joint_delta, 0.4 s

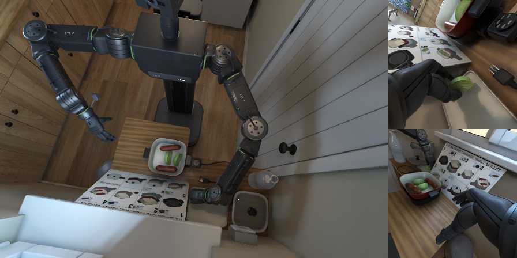R joints 110 91 -119 133 95 -42 22, 382 -227 195, -17 38 -91, 91 41 0, 81, tips 13 -10 103, 18 89 104, 3 89 105, -10 90 102, -24 88 86. L joints 82 37 -103 61 123 -53 -87, 618 212 68, 21 11 -97, 2 99 12, 15, tips 13 -20 105, 13 -58 106, 6 -38 53, -8 -35 48, -18 -34 43. Torso joints 760. Base. Camera 581 132 1007, -30 1 -95, -15 99 6

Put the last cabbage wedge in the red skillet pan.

R500500500501499500501500t500500500m500500500l501499500 L511521500540496505520485t501490498i502510498m500500500r500500500l500499499 B500500500
